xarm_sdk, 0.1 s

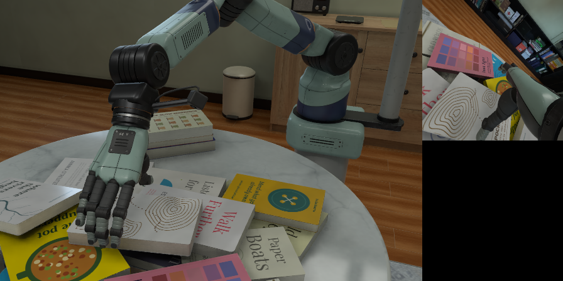R 248 737 115, 1 0 -100, -15 99 0, 96, tips 15 -36 106, 21 130 107, 4 130 108, -12 131 105, -31 125 83. Camera -39 1197 505, 29 -85 -44, -94 -33 1
arm.set_servo_cartesian([248.0, 737.4, 114.9, -179.9, 0.3, -171.3])
arm.set_gripper_position(850)
arm.move_thumb(15.0, -35.9, 106.4)
arm.move_index(20.9, 129.8, 106.5)
arm.move_middle(4.0, 130.1, 107.8)
arm.move_ring(-12.4, 130.7, 104.7)
arm.move_little(-30.9, 124.9, 83.3)

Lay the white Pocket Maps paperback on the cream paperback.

arm.set_servo_cartesian([252.8, 711.9, 106.7, -179.5, -0.1, -170.0])
arm.move_thumb(15.2, -35.5, 106.7)
arm.move_index(21.0, 129.8, 106.5)
arm.move_middle(4.1, 130.1, 107.7)
arm.move_ring(-12.3, 130.8, 104.6)
arm.move_little(-30.7, 124.5, 83.9)
